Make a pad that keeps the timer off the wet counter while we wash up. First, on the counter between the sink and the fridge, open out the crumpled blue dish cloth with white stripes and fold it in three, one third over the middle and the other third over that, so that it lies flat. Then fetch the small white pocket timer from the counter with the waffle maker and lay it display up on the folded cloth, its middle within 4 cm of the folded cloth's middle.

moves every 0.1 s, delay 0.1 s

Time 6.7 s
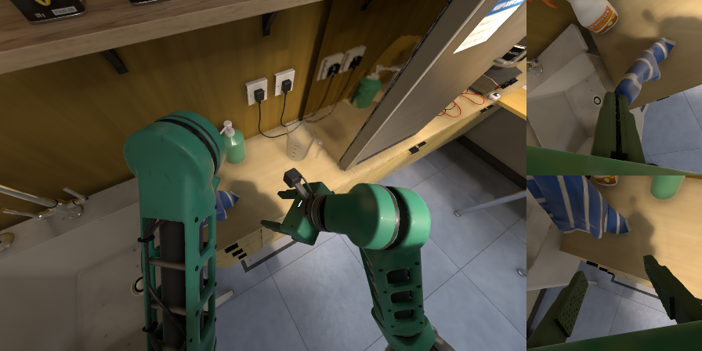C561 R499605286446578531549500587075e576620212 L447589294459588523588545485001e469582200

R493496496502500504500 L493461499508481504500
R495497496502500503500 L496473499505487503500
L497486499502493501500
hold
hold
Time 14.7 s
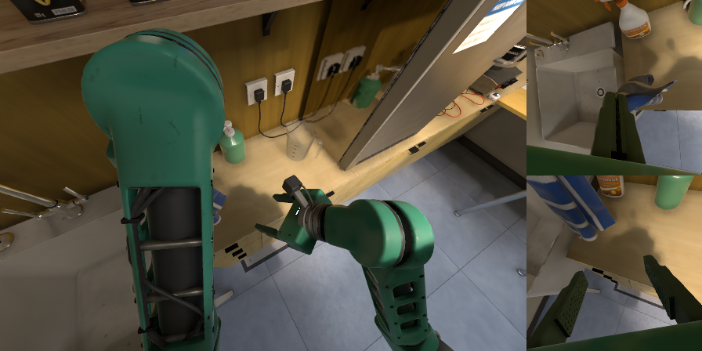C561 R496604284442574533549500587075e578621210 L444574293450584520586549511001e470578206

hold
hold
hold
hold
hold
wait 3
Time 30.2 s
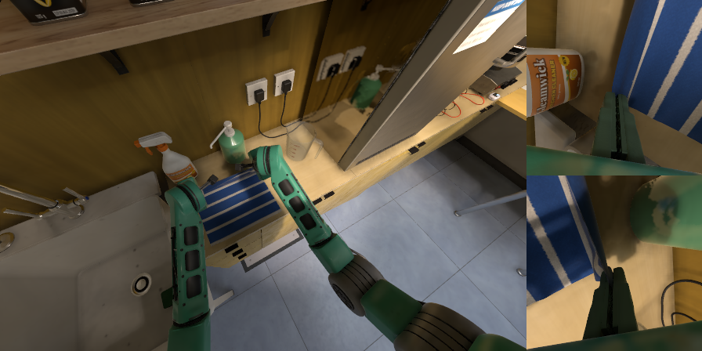C561 R486657346475585546459448575002e556627240 L432657316476585547541552425001e462620193

R519519467 L511519472501499502500
R515522474501500500500 L508521478
R512521481 L506520483
R509517486 L503516488
R506512491499500501520 L501512492500499500520
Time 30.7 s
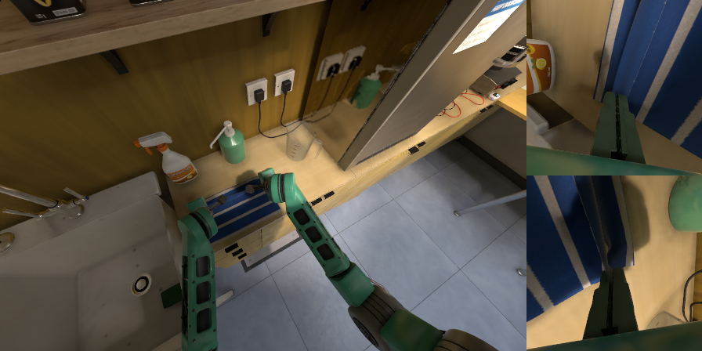C561 R494665332474584548460445573002e565631226 L438665305474584548540555426001e465625181

R504507496 L499506497
hold
hold
hold
hold
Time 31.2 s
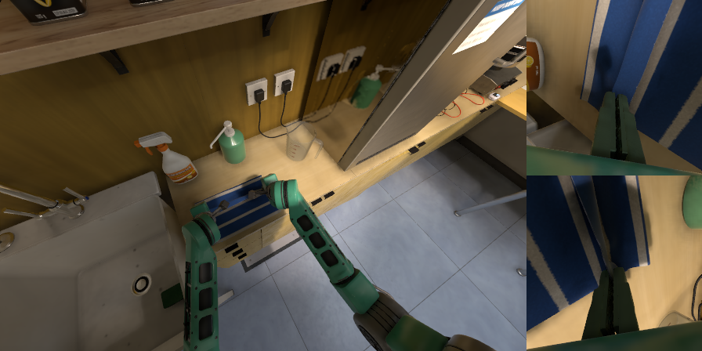C561 R495667331474584548460445574009e566631225 L438668303474584548540555427007e465625179

hold
hold
R500500499500500499504 L500499499499500500504
R501497497499500499500 L501497498498500500500
R502493495497500498500 L502493495497500499500
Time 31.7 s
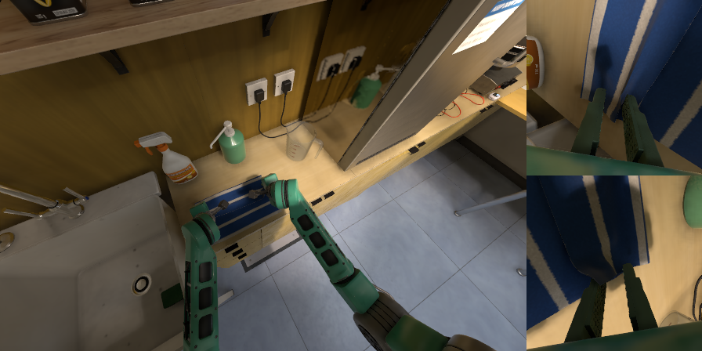C561 R495668330474584548460446574026e566631225 L438667303474584548540554426025e465625180

R505487491494500497500 L505487491495500497500
R507483486491500496500 L508483485491500495500
R511483480488500493500 L510483479487500493500
R514486475485500491500 L513486474484500492500
R516490471482500490500 L514491469482500490500
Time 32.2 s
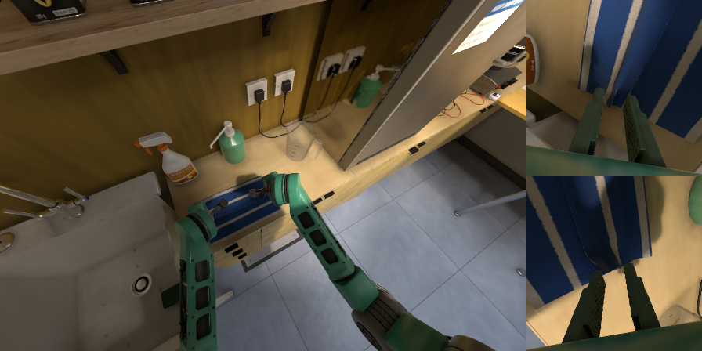C561 R499661324481591536456459580026e564629228 L441661296481591536544541420025e465622182

R517495470480500490500 L513495465481500490500
R518501471480500490500 L511500461480500490500
R517504474481500490500 L508504462481500490500
R514505479485500492500 L506505469485500492500
R509503486490500495500 L503504479490500495500
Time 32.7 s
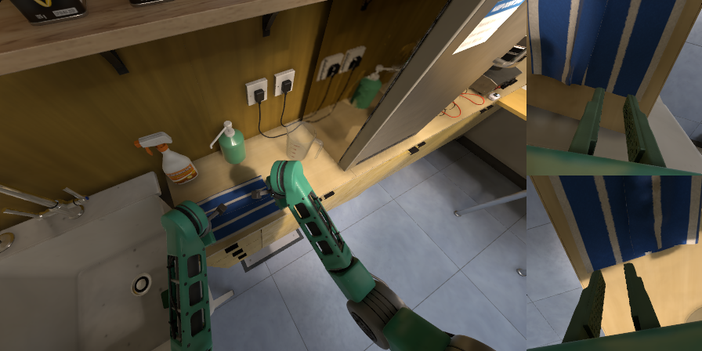C561 R506660312495599509453490587026e561626232 L447659281495599509547511413025e464619184

R505502493495500497500 L502502489494500497500
L501502495
hold
hold
hold
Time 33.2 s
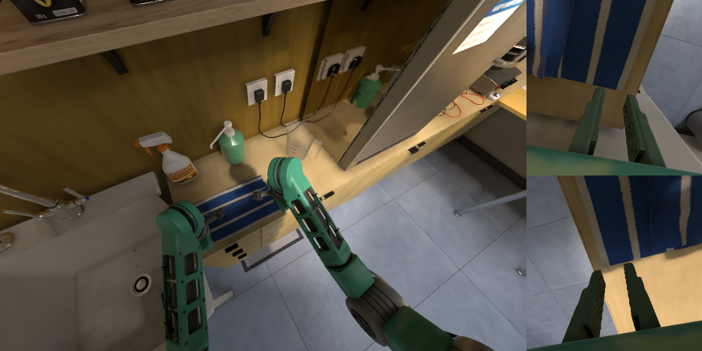C561 R509660308500600500452500588026e561624233 L448660275500600500548500412025e463617184

R500505498 L501505499
R500511497 L502511498
R501518495 L504518497
R501521494 L505521497e502503493
R500520495 L504520498
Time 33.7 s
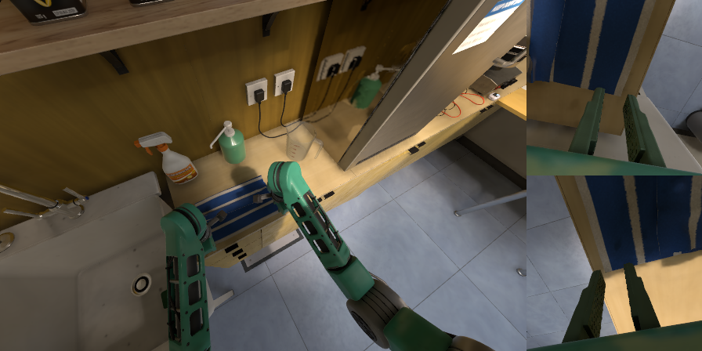C561 R509665307500600500452500588026e561625232 L449665275500600500548500412025e464619183

R500516497 L502516499
R499510499 L500511500
R500507500500500500490 L499506501501500500490
R499504502 L499503502
R498503503500500500474 L499502503500500500474
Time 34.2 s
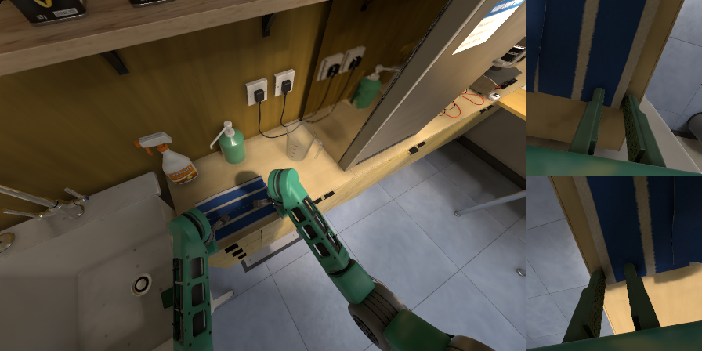C561 R509672306500600500452500588026e563627230 L449672274500600500548500412025e464620182

R497503505 L497502505
R497503505 L497503506
R498503505 L497502505
R498502504 L498502504
R499501503
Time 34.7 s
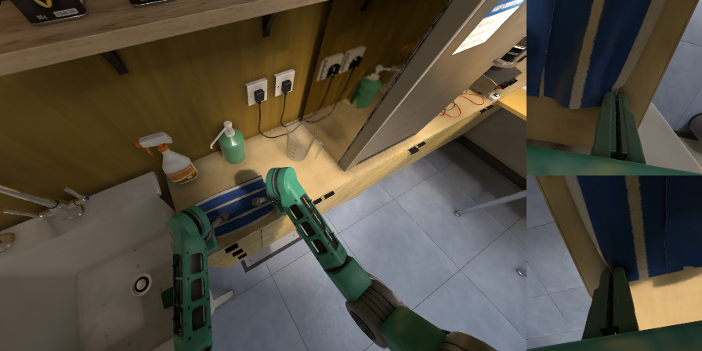C561 R508673308500600500452500588002e562627232 L448673277500600500548500412002e464620184

L499501501
hold
hold
R499495501 L499496501
R498488503 L498489503
R494477508499500500500 L496477509
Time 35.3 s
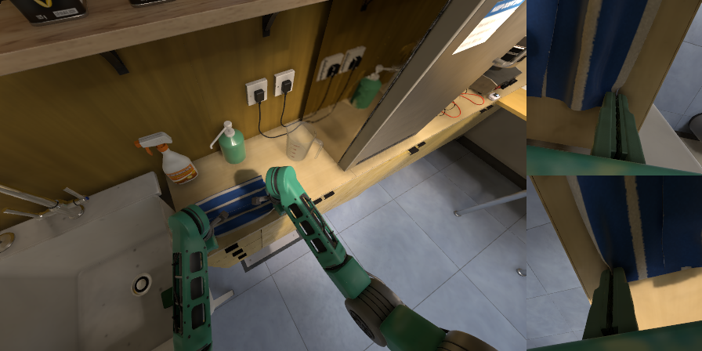C561 R507672309500600500452500588002e561627233 L448672277500600500548500412001e463619185

R491469514 L493468516499500500500
R486465524496500498500 L488465526496500498500
R484470530493500496500 L484470533493500496500
R482481533490500495500 L482481536491500495500
R483492532490500495500 L483492533490500495500
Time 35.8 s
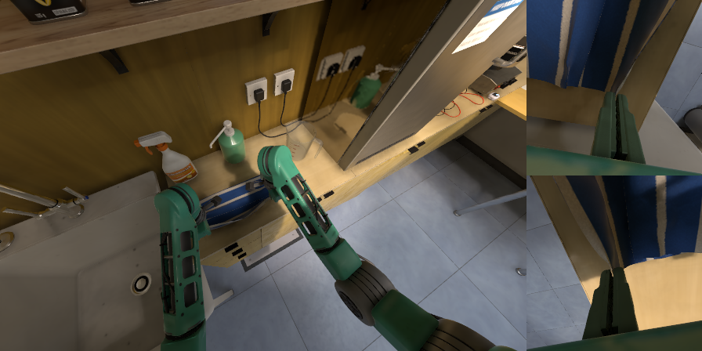C561 R502659316503600495452506588002e553620245 L443659286503600495548494412001e460612198

R485502528490500495500 L485502528490500495500e484464550
R487509524491500495500 L486509526491500495500
R488515523492500496500 L487514526493500496500
R489519521494500497500 L488519523495500497500
R490521519 L489521521497500498500
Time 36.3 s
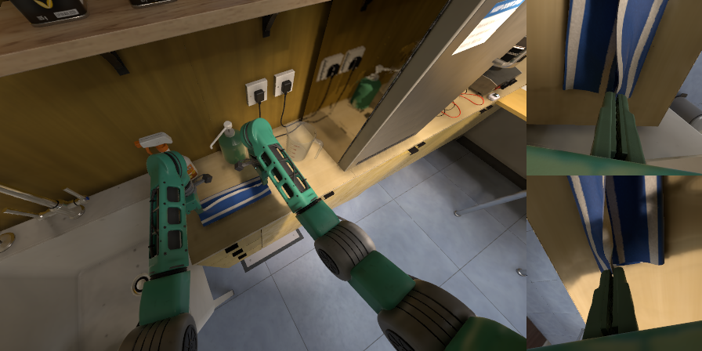C561 R494661331512597477454526585002e538604268 L435661301512597478546475415001e451593226

R492520514499500499500 L492520515498500499500
R494516509499500500518 L495515511499500499518
R497508505 L497508506
hold
R500501500
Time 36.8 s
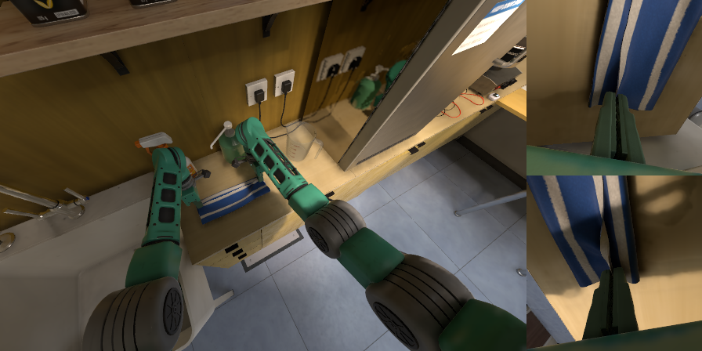C561 R491668337513596475454529584002e535599274 L432668307514596475546471416003e447584235

L501501500
hold
L500500501
hold
hold
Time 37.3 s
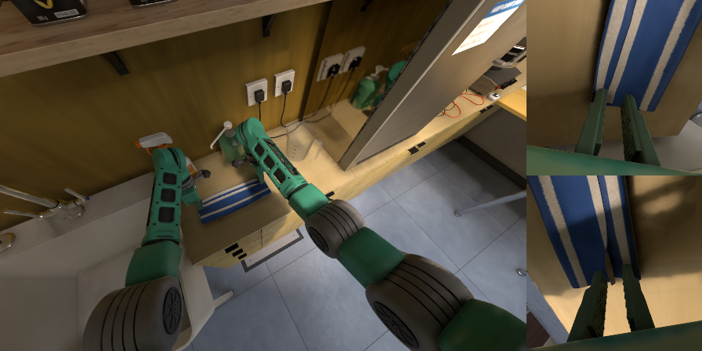C561 R491669337513596475454528584020e535599274 L432669307514596475546471416020e447584235

R499498502501500500500 L499498502501500501500
R498494504503500501500 L498494504503500502500
R497487507506500503500 L497487507506500503500
R497480507509500505500 L497480507509500504500
R498477503512500507500 L498477503512500506500
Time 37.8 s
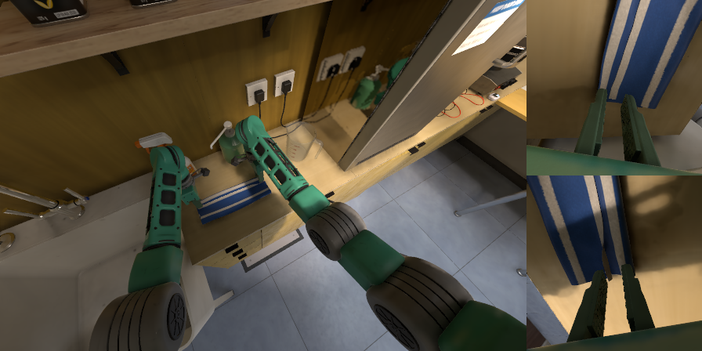C561 R490664339510598482453521586020e536602271 L431664310510598482547480414020e449589230

R501477497514500507500 L501478497514500508500e513541463
R505481491515500507500 L505481490515500508500e515544458
R508485485516500508500 L509485485516500509500
R509488483516500509500e526529458 L509488483516500508500
R508492484513500507500 L508492484513500507500
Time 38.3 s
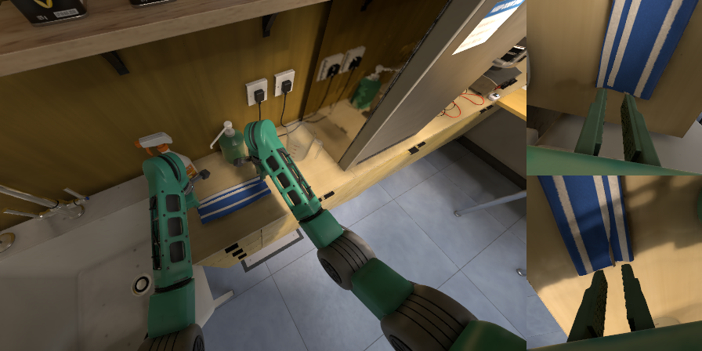C561 R493655335496600507453492588020e547617254 L433655305496600508548509412020e456609210

R505495489509500505500 L506495489509500505500
R501497497
R500498501
hold
L499500500
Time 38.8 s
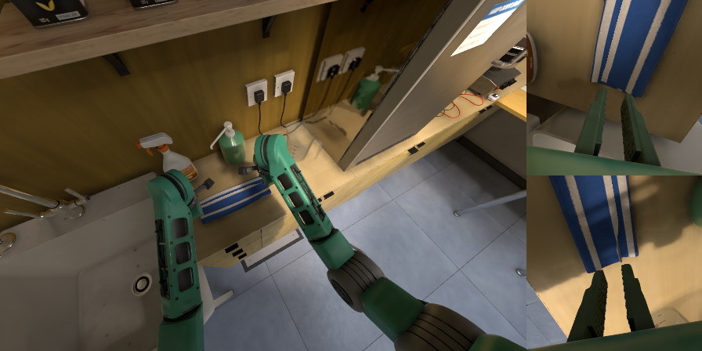C561 R494654332491598515453482587020e551621248 L435654303492598516547518414020e459614202

hold
hold
R500511497497500498494
R501523494494500497493
R501535492491500495500
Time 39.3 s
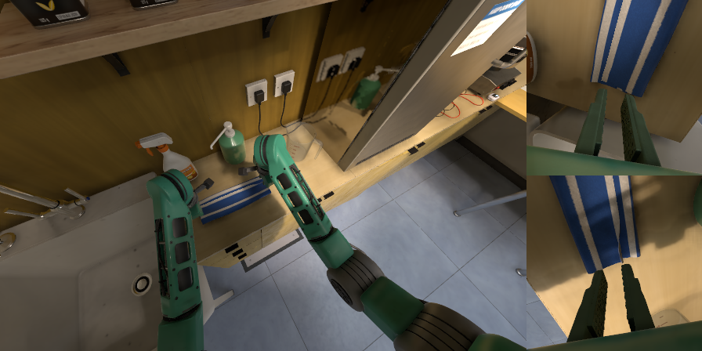C561 R494657331493599513453485587020e550621248 L435654303492598515547517413020e459613203

R500536494490500495500
R498531499491500495500
R496520505494500497500
R494511510496500498500
R495507510497500498500
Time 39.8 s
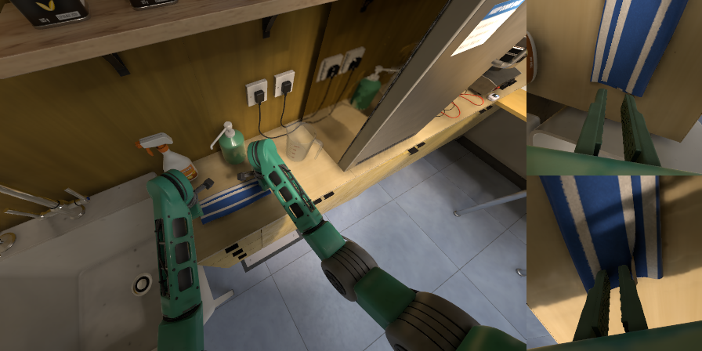C561 R493671331500600499452501588013e547619253 L435654303492598515547518413020e459614203

R496503508
R498499504500500500500
R500490501504500502500
R501479499507500504500
R501473498509500505500
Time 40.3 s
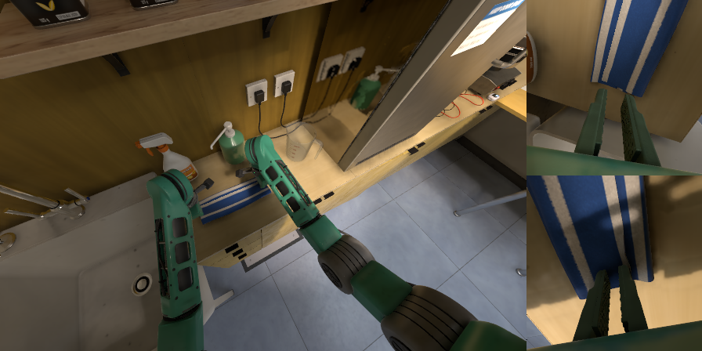C561 R492668333499600502452498588013e546618255 L435654303492598515547517413020e459613203

R501475498508500504500
R500484499505500503500
R499493500
hold
hold
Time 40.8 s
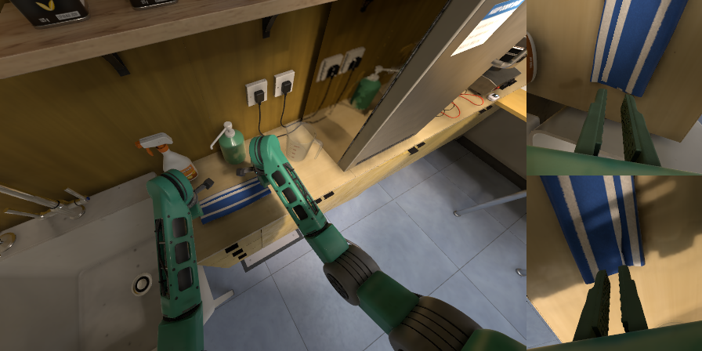C561 R492661333495599509453489587013e548619251 L435654302492598515547517413020e459613203

hold
R505499496501503501508 L502497494501499500500
R511496492502508503516 L504493488502498500500
R521493485503514506500 L507488477503496501500
R529490480504520508524 L509485468504494501500
R534487476506523509500 L510481463506493501500
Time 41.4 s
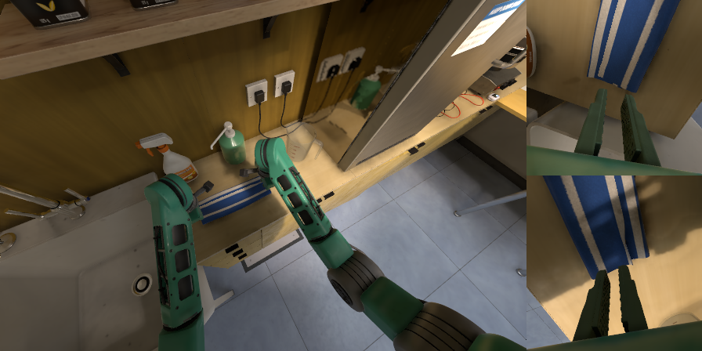C561 R497659329491599513465484592014e555624243 L436651297490598518550521416020e461617194

R536486474506525509527 L510480460506493501505
R535486474506526510500 L509479459506493501500
R533488474505526510517 L508480459505492501512
R527493475504526511500 L503483459506491500500
R520497474502525513507 L497486459506490499517
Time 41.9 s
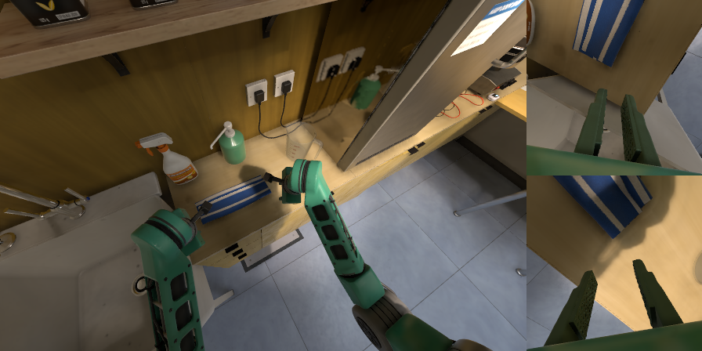C561 R514653317483594528510473596051e569630221 L441641277486595527560530425025e465621174

R514502474501525514500 L491489458506489498500
R511504475500525514509 L488490458506488498508
R510506475500525515500 L487491458506488498500
R510506475500524515510 L487492458506489498509
R510506474500524515500 L488492458506489498500
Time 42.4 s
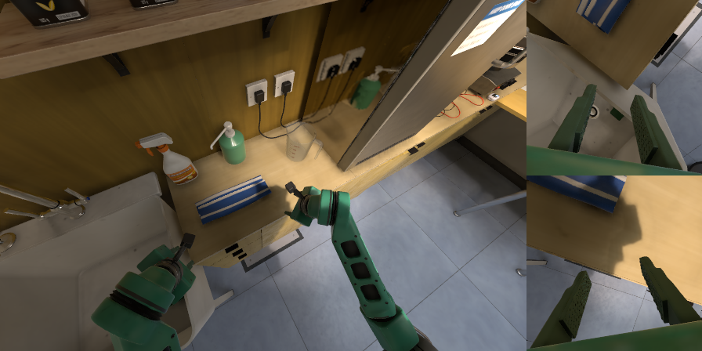C561 R521654304475589539554480582066e581629200 L436635257483592535573536442047e470623153

R509505475500524514506 L488492459506488498506
R509505476501524514500 L488491460506488498500
R509504478501522513500 L488492463505490499500
R507503482500517511500 L491494471504492499500
R505502488500512508500 L494496481503494499500
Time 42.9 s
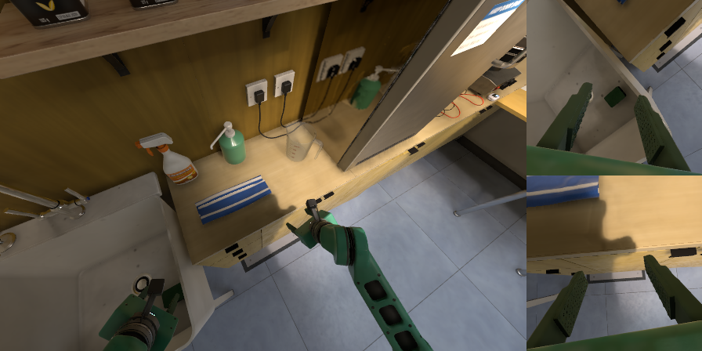C561 R525656294472583549582494557075e592622184 L431632239479589540583538459056e478621138

L497498491
hold
L499500500
R500500500
hold
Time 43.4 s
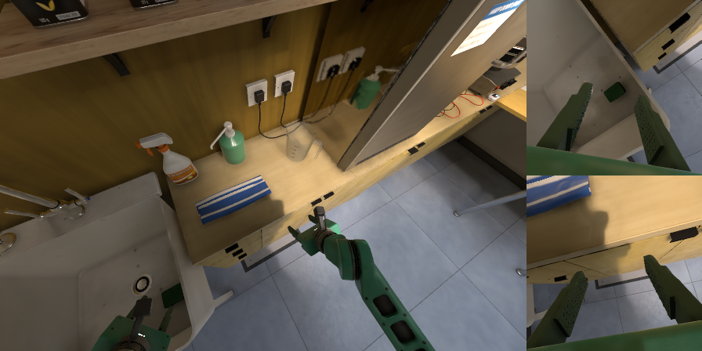C561 R527656291472581552588500548075e597618180 L430631234478588541585538464056e482619133

B500499500
B500497500
B500493500
B500489500
B500486500
